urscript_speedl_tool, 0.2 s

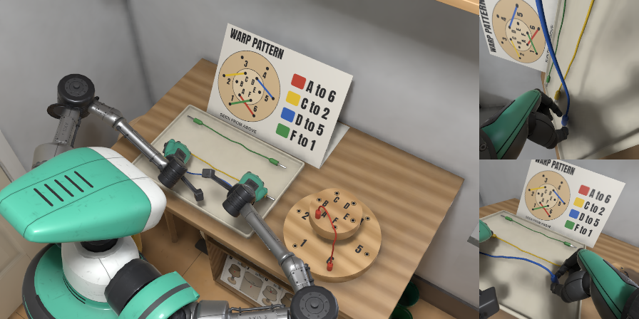R -62 1286 828, -29 94 19, 57 1 82, 2, tips 16 35 125, 16 59 126, 7 45 62, -10 43 56, -22 41 51. L -275 1326 974, -56 75 34, -52 0 -85, 12, tips 15 -28 124, 15 -65 126, 6 -44 74, -10 -40 66, -21 -39 60. Base. Camera 1356, -4 80 59, 100 5 0

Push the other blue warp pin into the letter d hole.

speedl(in_tool([0.000, 0.000, 0.000, 0.00, 0.00, 0.00]), a=5) # right
rq_move(255) # right
set_thumb([0.000, 0.000, 0.000]) # right
set_index([0.000, 0.000, 0.000]) # right
set_middle([0.000, 0.000, 0.000]) # right
set_ring([0.000, 0.000, 0.000]) # right
set_little([0.000, 0.000, 0.000]) # right
speedl(in_tool([0.021, -0.005, 0.022, 0.00, 0.00, 0.00]), a=5) # left
rq_move(224) # left
set_thumb([0.000, 0.000, 0.000]) # left
set_index([0.000, 0.000, 0.000]) # left
set_middle([0.000, 0.000, 0.000]) # left
set_ring([0.000, 0.000, 0.000]) # left
set_little([0.000, 0.000, 0.000]) # left
set_base([0.000, 0.000, 0.00])
